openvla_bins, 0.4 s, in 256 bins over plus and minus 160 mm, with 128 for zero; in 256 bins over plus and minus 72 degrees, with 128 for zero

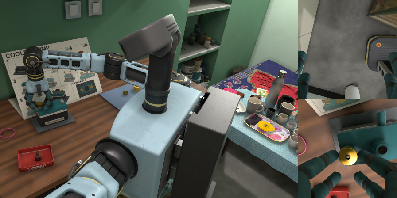R -452 28 1142, -11 83 55, 89 -17 43, 25, tips 19 -20 131, 19 22 131, -19 18 131, -19 -18 131. L -462 282 559, -11 83 55, 44 -45 77, 112, tips 19 66 131, 19 -66 131, -19 -66 131, -19 66 131. Base. Camera 811, 11 -83 -55

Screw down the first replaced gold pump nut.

126 129 127 126 144 138 58 128 128 128 128 128 128 128 122 128 128 134 128 128 128 128 128 128 128 255 128 128 128 128 128 128 128 128 128 128 128 128 128 128 128
